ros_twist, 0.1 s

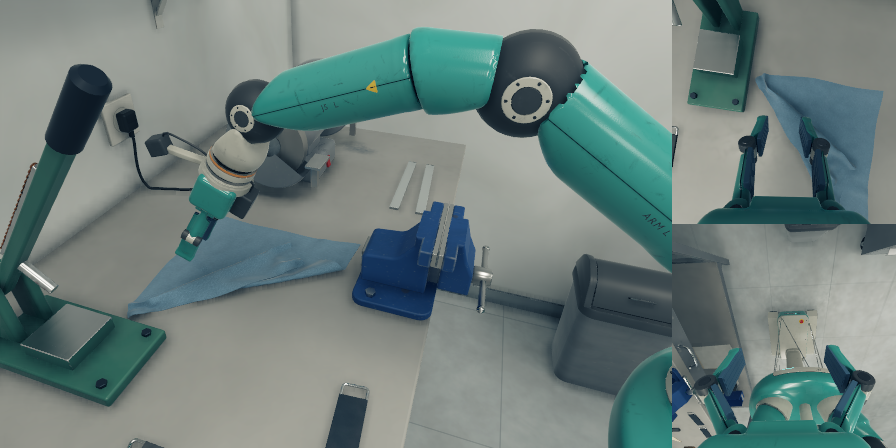R 500 76 1130, 0 0 -100, 0 -100 0, 96. L 50 866 1020, -7 47 -88, 99 11 -1, 40. Camera -375 518 1418, 78 24 -58, 31 -95 2

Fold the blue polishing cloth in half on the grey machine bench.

right_twist: {linear: {x: 0.000, y: 0.000, z: 0.000}, angular: {x: 0.00, y: 0.00, z: 0.00}}
right_gripper: {position: 0.096}
left_twist: {linear: {x: 0.103, y: -0.157, z: 0.083}, angular: {x: -0.54, y: -0.06, z: -0.40}}
left_gripper: {position: 0.044}
